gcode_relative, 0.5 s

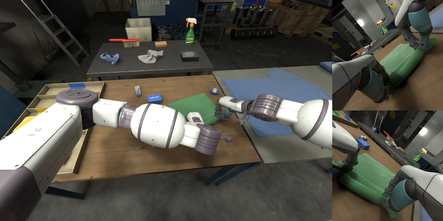R 602 -345 850, 14 2 -99, 93 33 14, 1, tips 22 43 154, 30 63 155, 6 64 154. L 547 -177 824, 21 3 -98, -98 1 -21, 3, tips 24 -51 149, 29 -74 153, 6 -73 153. Base. Head -6 50. Camera 205 -7 1406, 63 -6 -77, -10 -100 0

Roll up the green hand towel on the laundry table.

T1 G91 G1 X0.0 Y0.0 Z0.0 A0.0 B0.0 C0.0 S0.0
T2 G91 G1 X1.0 Y0.0 Z-0.6 A-0.2 B-0.8 C0.0 S0.0
T2 M100 (thumb) 1.0 -4.0 -1.2
T2 M100 (index) 0.0 3.8 0.2
T2 M100 (middle) 0.1 3.1 -0.1
